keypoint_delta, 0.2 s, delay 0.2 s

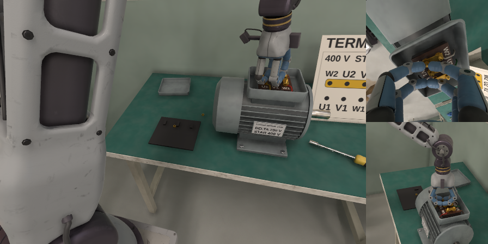R 233 305 479, 18 98 0, 61 -11 78, 4, tips 19 -10 131, 18 10 131, -18 6 130, -18 -6 130. Base. Camera 535, -5 68 73, 100 7 0

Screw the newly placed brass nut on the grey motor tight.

R496501501503500500503500487t500504498i500493496m500496498r500503498 B500500500
